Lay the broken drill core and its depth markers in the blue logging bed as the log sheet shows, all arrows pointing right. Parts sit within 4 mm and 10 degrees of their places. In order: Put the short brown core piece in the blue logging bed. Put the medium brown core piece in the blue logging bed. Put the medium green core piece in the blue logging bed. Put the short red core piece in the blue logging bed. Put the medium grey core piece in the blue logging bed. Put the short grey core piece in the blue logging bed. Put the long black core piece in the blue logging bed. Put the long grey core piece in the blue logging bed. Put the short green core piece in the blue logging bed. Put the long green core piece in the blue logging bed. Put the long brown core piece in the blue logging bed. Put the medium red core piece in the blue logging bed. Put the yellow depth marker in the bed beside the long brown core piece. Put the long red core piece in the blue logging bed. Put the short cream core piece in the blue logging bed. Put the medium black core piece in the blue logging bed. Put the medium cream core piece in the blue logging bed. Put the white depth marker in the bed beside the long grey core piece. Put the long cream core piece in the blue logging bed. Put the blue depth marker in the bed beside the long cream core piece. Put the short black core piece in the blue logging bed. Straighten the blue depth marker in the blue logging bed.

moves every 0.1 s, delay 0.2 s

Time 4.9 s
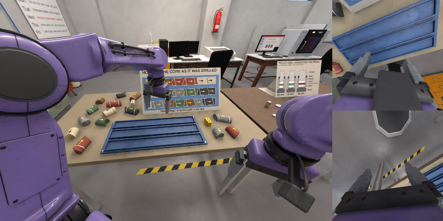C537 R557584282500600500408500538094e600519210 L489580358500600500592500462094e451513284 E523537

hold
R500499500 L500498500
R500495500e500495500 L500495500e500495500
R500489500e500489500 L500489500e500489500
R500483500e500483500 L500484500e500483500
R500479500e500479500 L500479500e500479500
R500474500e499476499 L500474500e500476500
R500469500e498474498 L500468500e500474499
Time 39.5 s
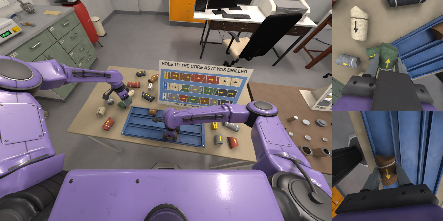C559 R507665305500600500513500599046e589595302 L431656358500600500566500425046e407549297 E500559

R500506499
hold
hold
hold
hold
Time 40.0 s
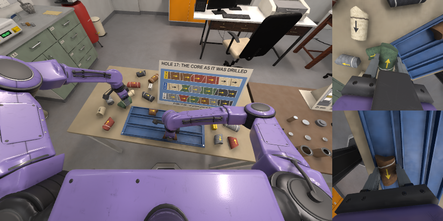C559 R507669305500600500513500599046e589597301 L431656358500600500566500425046e407549297 E500559

hold
R500500499500500500514
R500500499500500500513
hold
R500500500
R500496500 L502498498500501500500
R500489500 L505497494500502500500
R500480500e502490503 L513494488500506500500
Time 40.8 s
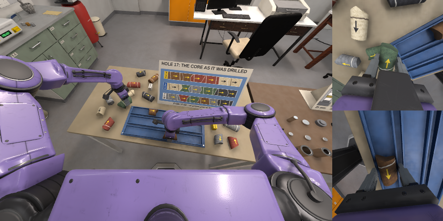C559 R506669305500600500513500599059e589597301 L431656358500600500566500425046e407549297 E500559

R501472499e503487503 L522492480500510500500
R505471499500502500500e507485502 L529490473500513500500
R513474498500505500500e514483499 L533490469500514500500
R529480497500512500500e527483491 L533491468500515500500
R548484495500520500500e546483478 L534492468500515500500
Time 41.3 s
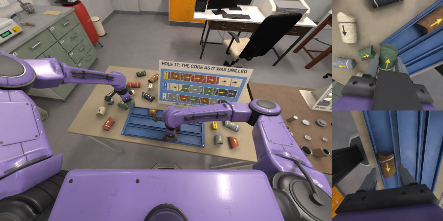C559 R507659305500600500514500599059e590592302 L439654351500600500556500417046e408544296 E500559

R564488493500527500500e558484464 L534494468499515500500
R573491492500530500500e564485451 L535495468499515500500
R576494491499532499500e562487441 L534496468500515500500
R576497492499532499500 L534498468500515500500
R576499491499532499500 L533500468500515500500
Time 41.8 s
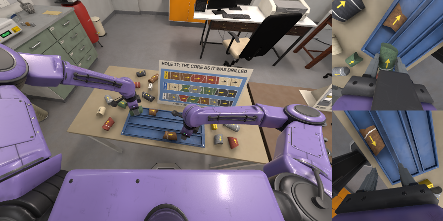C559 R531653303499600501547500588059e610585291 L454651337499600500536500407046e412538294 E500559

R576501492500532499500 L533501468500515499500
R577503492500532499500 L534502468500515499500
R577505491499532499500 L534503468500515500500e521498505
R577507491499532500500 L534505468499515500500e524500506
R576510492499532499500 L533506468499515500500e526501506
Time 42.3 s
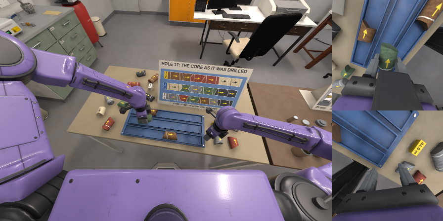C559 R565653300499600500583500555059e632578259 L469651323500600501513501401046e420534295 E500559

R571511492500529499500 L531506471500514499500e527501505
R564511493500526499500 L527506474500513500500
R550509494500520499500 L521506480500510500500
R534507496500515499500 L515504485500507500500
R519504498500508499500 L508502492500504499500
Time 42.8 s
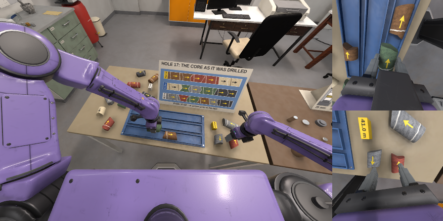C559 R596657297499600500599501513059e635572230 L483655311500600500491500400046e432534298 E500559

L503500496
R502500500500501500500
hold
hold
hold
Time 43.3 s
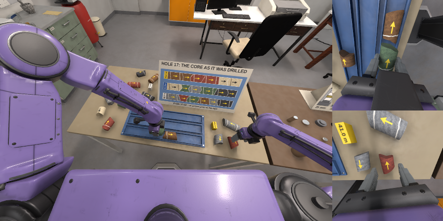C559 R603658296500600500600500503059e634571225 L487656307500600500486500401046e436534299 E500559

hold
hold
R499509499500500500514 L500510501
R499519499 L500520502500500501500
R499527499 L501527501
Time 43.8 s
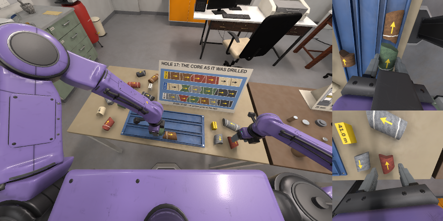C559 R603658296500600500600500503061e634571225 L487656307500600500486500401046e436534299 E500559

R500527500 L503525501
R500523499 L503521499e511515507
R500516499 L502517499
R499509499 L500511499
R499504500 L499506500
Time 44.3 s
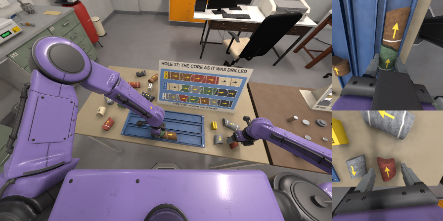C559 R603669296500600500600500503073e634572230 L487667308499600500486500401046e442541302 E500559

hold
hold
hold
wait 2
R500500500500500500462 L500501500500500500515
L500501500500500500512
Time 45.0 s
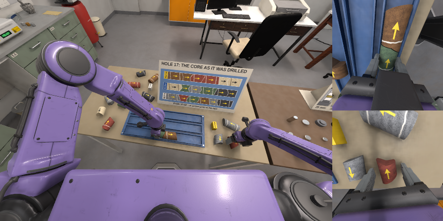C559 R603671296500600500600500503073e635573232 L487669308499600500486500401046e443543303 E500559

hold
L500500500
R500495499 L500495500
R500487499 L500488500
R500475500 L500479500
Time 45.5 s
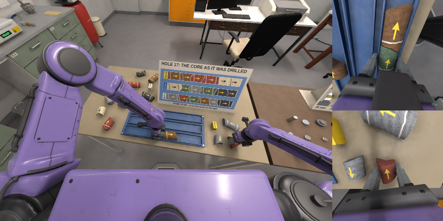C559 R603671296500600500600500503046e635573232 L487669308499600500486500401058e443543303 E500559

R499467500e497491486 L500473499
R494465500500502499500 L496471501500498500500
R486470501500505500500 L490475506500494500500
R469476504500511500500 L477481515500485500500
R449482508500519500500 L463486527500474500500e466491491
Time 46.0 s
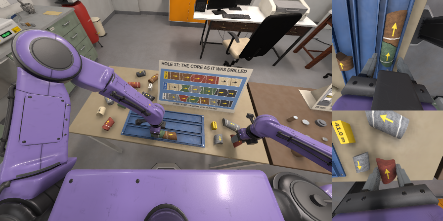C559 R602660296500600500600500501046e634570227 L487659308500600500487500401058e439537301 E500559

R431487509500525500500 L451489536500465500500
R422490510500529500500 L443492540499460500500
R419492510500530500500 L441494541500459500500
R419493510500531501500 L441495540500459500500
R419494509500531501500 L442496541500459500500e471503493
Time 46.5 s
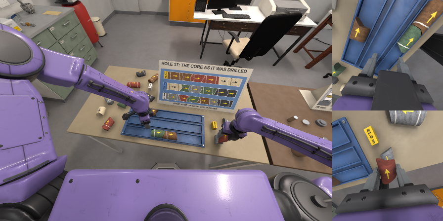C559 R577652299501600500595500469046e635573240 L468653321500600500532500405058e425532296 E500559

R419496509500531501500e464517586 L442497541500458500500e473507495
R418497509500531501500e453515584 L441499541500458501500e477509497
R418499510500531501500e442512578 L441501541500459501500
R419499510500531501500e434507570 L441502541500459501500
R419501510500531501500e428504561 L442502541501459501500
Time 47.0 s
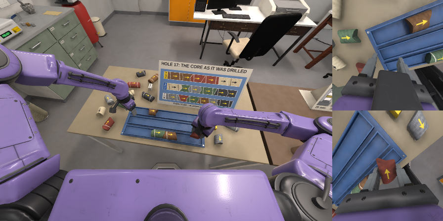C559 R540651302501600500570499429046e623582278 L442652339500600500583500444058e412534292 E500559

R419502509500531501500e425505550 L442504540501459501500
R419504510501531501500e423504540 L442505540501459500500
R419505510501531501500e422504530 L441507541501459500500
R419507510501531501500e422503521 L441508541501459500500
R424507510500529501500e426504512 L445509538501462501500
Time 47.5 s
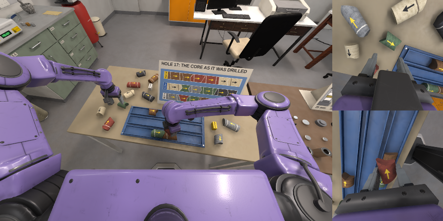C559 R504652306501600500531499405046e590584304 L416654357500600499600500505058e406542294 E500559

R433508508500526501500e434503505 L452508534501466501500
R448506507501521501500e449503500 L463507527501473501500
R465504505501515501500 L475504519501481500500
R480502504501509502500 L487502510500489500500
L495501505
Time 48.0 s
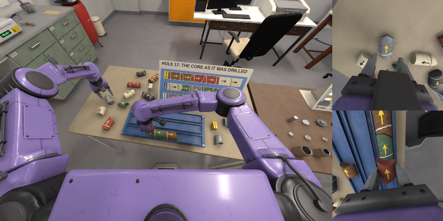C559 R474655309501600500491500400046e558585309 L394657372500600500583500556058e407559300 E500559

hold
L501500501
hold
R500499500
hold
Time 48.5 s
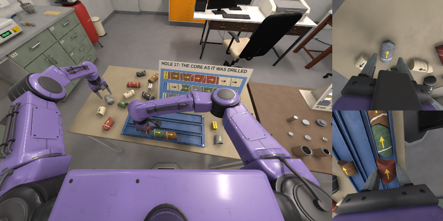C559 R470656310500600500486500401046e553585309 L391658374500600500579500561058e407564301 E500559

hold
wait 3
R500509500 L500509498501500500514
R501520501499500499500 L500520498501501500500
R503527500e499516496 L500529497
R503526500e501516496 L500529499
